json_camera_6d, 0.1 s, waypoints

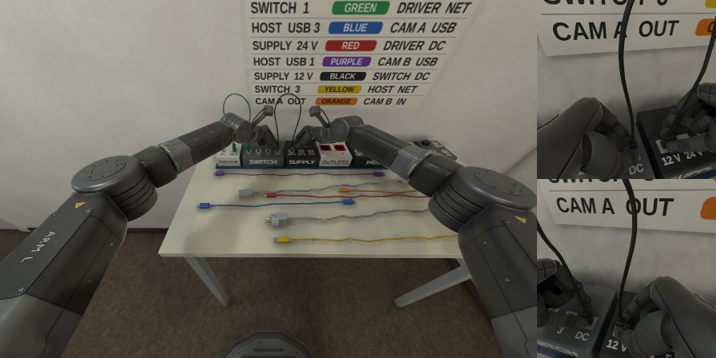R 98 -124 693, -61 52 59, 6 -72 69, 0, tips 16 38 124, 16 58 125, 7 45 63, -10 43 56, -22 42 51. L 30 -127 694, 61 52 60, 5 73 -68, 0, tips 16 -36 124, 16 -57 126, 7 -45 63, -10 -43 56, -22 -42 51. Base. Head 0 35. Camera 469, 0 -72 -70
{"right": {"position": [0.098, -0.124, 0.693], "rotation": [-0.787, -0.461, -0.410, 0.060, -0.718, 0.693], "gripper": 0.000, "thumb": [0.016, 0.038, 0.124], "index": [0.016, 0.058, 0.125], "middle": [0.007, 0.045, 0.063], "ring": [-0.010, 0.043, 0.056], "little": [-0.022, 0.042, 0.051]}, "left": {"position": [0.030, -0.127, 0.694], "rotation": [0.792, -0.449, -0.414, 0.054, 0.727, -0.684], "gripper": 0.000, "thumb": [0.016, -0.036, 0.124], "index": [0.016, -0.057, 0.126], "middle": [0.007, -0.045, 0.063], "ring": [-0.010, -0.043, 0.056], "little": [-0.022, -0.042, 0.051]}, "base": [0.000, 0.000, 0.000], "head": [0.002, 0.611]}

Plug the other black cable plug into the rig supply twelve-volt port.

{"right": {"position": [0.098, -0.121, 0.696], "rotation": [-0.798, -0.451, -0.400, 0.055, -0.715, 0.697], "gripper": 0.000, "thumb": [0.016, 0.037, 0.124], "index": [0.016, 0.059, 0.125], "middle": [0.007, 0.045, 0.064], "ring": [-0.010, 0.043, 0.057], "little": [-0.022, 0.042, 0.051]}, "left": {"position": [0.030, -0.125, 0.695], "rotation": [0.798, -0.447, -0.404, 0.054, 0.721, -0.691], "gripper": 0.001, "thumb": [0.016, -0.035, 0.124], "index": [0.016, -0.058, 0.126], "middle": [0.007, -0.045, 0.064], "ring": [-0.010, -0.043, 0.056], "little": [-0.021, -0.042, 0.051]}, "base": [0.000, 0.000, 0.000], "head": [0.002, 0.603]}
